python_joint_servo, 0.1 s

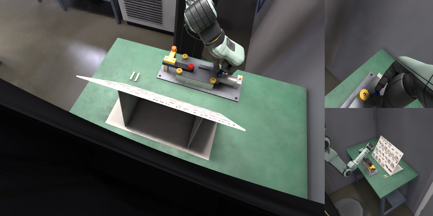R joints -13 10 103 41 -105 -71, 471 227 901, -1 4 -100, -13 99 4, 3, tips 20 41 148, 21 71 150, 8 54 76, -13 52 68. Torso joints 704. Base. Camera 914 135 1405, -37 -14 -92, -33 94 -1
arm.servo_j([-0.224, 0.181, 1.798, 0.714, -1.825, -1.233])
arm.gripper.move(0.003)
arm.move_thumb(0.020, 0.041, 0.148)
arm.move_index(0.021, 0.071, 0.150)
arm.move_middle(0.008, 0.054, 0.076)
arm.move_ring(-0.013, 0.052, 0.068)
torso.move(0.704)
base.move(0.000, 0.000, 0.000)

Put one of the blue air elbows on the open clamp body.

arm.servo_j([-0.224, 0.179, 1.800, 0.713, -1.825, -1.233])
arm.gripper.move(0.004)
arm.move_thumb(0.020, 0.040, 0.149)
arm.move_middle(0.008, 0.053, 0.077)
